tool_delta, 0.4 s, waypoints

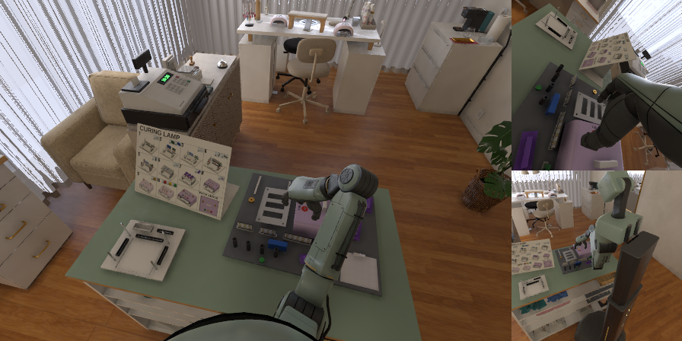R 146 672 474, 7 99 14, -85 -2 53, 56, tips 20 5 149, 19 107 150, 8 52 90, -14 48 80. Base. Camera 851, 0 72 70, 100 0 0

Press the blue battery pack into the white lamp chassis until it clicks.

R594533587493496469501t500500500i500500500m500500500r500501499 B500500500
